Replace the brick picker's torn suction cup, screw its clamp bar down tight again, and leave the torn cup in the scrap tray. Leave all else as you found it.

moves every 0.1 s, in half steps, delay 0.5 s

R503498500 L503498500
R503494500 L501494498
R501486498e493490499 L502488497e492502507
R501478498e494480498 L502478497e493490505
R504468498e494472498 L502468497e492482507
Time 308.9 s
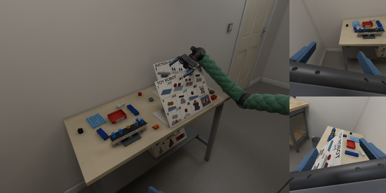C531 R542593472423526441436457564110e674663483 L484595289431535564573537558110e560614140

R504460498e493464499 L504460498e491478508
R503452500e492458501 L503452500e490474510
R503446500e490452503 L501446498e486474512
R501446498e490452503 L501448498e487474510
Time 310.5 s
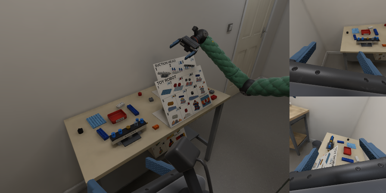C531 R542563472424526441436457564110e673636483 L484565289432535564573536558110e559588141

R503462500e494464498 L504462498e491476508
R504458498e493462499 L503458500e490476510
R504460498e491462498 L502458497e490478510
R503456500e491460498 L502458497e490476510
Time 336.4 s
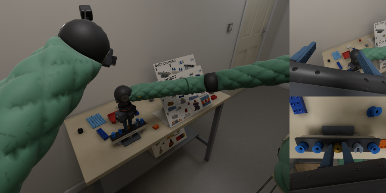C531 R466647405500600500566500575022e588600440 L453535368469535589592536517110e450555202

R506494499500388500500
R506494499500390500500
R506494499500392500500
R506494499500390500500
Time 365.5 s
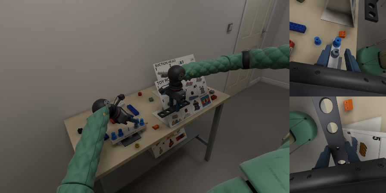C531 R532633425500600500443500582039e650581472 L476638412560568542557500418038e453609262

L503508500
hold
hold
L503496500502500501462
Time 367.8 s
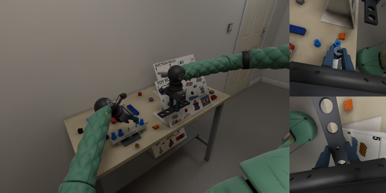C531 R532633425500600500443500582039e650581472 L478636413560568542557501418019e453609264

L451490540502500494500
L437490552504500495500
L426496559505502497500
L419498561505502497500
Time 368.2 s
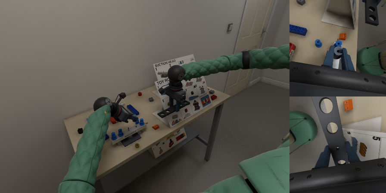C531 R532633425500600500443500582039e650581472 L476636414560568542557501418019e453609264

L420504560
L422506561499500502500
L425506561496502505500
L434500555497502508500
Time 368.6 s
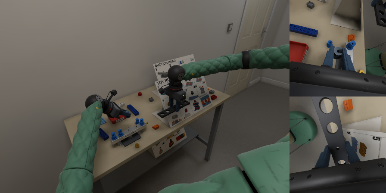C531 R532633425500600500443500582039e650581472 L464635424564564543556500417019e453609274

L449496546495502509500
L464494536495502509500
L478492521497502508500
L491492508
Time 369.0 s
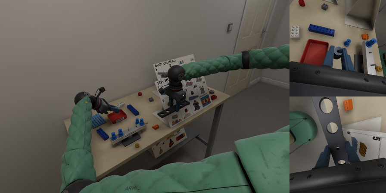C531 R532633425500600500443500582039e650581472 L446637438566563542555499416019e453606292

L499494502
hold
hold
L509510505
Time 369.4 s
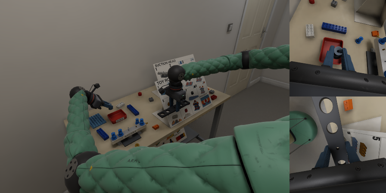C531 R532633426500600500443500582039e650581472 L435637447563567539553499415019e454599308

L519524512
L530542521
L536556526500498503500
L533568523
L522568514
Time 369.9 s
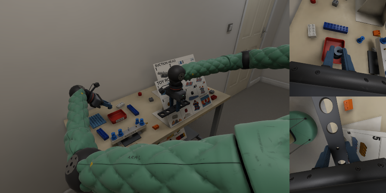C531 R532633425500600500443500582039e650581472 L434636448562568539553500415019e454597311

L511558506500500500500
L506548499
L502530497
L501514496
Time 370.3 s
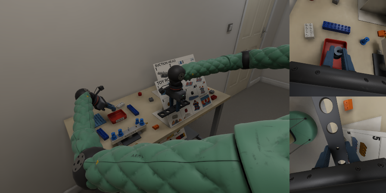C531 R532633426500600500443500582039e650581472 L439646452562568539553500415019e457601314

hold
L501498498
hold
hold
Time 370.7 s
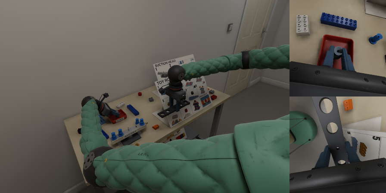C531 R532633426500600500443500582039e650581472 L442660454562568539553500415019e461605318

L503498500500500500521
hold
hold
hold
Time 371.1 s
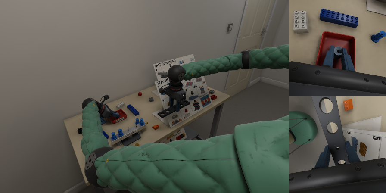C531 R532633425500600500443500582039e650581472 L442662454562568539553500415019e462606318

L501494498
hold
L500490497
L500484497
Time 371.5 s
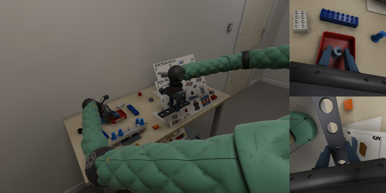C531 R532633426500600500443500582039e650581472 L442662454562568539553500415040e462606318

L498472496
L499458494
L505448491500502500500
L513446487500506500500
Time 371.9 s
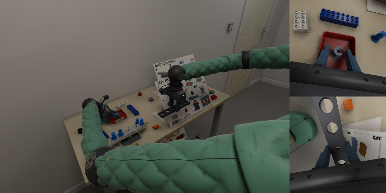C531 R532633426500600500443500582039e650581472 L442662454562568539553500415040e462606318

L529454479501514498506
L549466473502520497500
L565478469501524498500
L575486462499530502500
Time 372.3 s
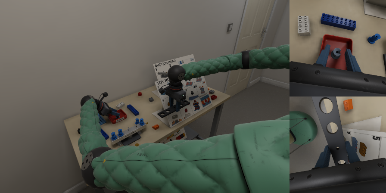C531 R532633426500600500443500582039e650581472 L441655454562568539553500415040e460604317

L576492461498532506500
L575496462497530510500
L567496466496528515500e505502509
L553496471496524515500
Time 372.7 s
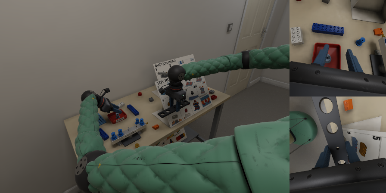C531 R532633426500600500443500582039e650581472 L449647449567567532543500410046e458603312

L543496478497518513500
L528496484498512509500
L516496490499506504500
L507496495499502502500
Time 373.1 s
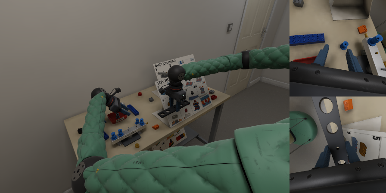C531 R532633426500600500443500582039e650581472 L465646441568572516523501403046e457604308

hold
hold
L506506499500500500492
L512518501
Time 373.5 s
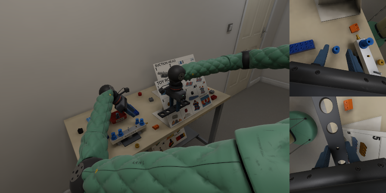C531 R532633426500600500443500582039e650581472 L472646437563578507511500401046e456604307

L516532502
L519540502
L517544501
L513540500
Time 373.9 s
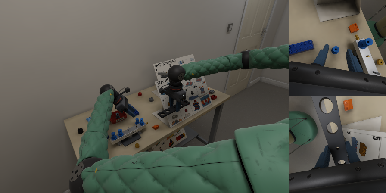C531 R532633426500600500443500582039e650581472 L473646436562578506510500401046e456604307

L507532501
L503526500
L500518497
L501510496
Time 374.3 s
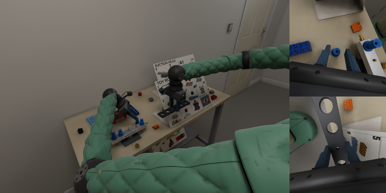C531 R532633426500600500443500582039e650581472 L476654437562578506510500401038e458606307

L501502498
hold
hold
L501496498500502500462
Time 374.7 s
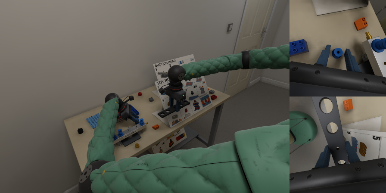C531 R532633426500600500443500582039e650581472 L477662437562578506510500401038e460609308

hold
hold
hold
hold
hold
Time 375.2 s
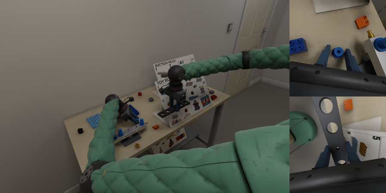C531 R532633426500600500443500582039e650581472 L477663437562578506510500401038e460610308

hold
L501492498
L501484498
L501468498
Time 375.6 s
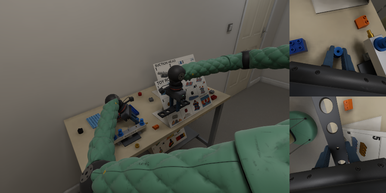C531 R532633426500600500443500582039e650581472 L477663437563578506509500400019e461610308

L501454498
L501442498
L503436500
L501446498
L502460497
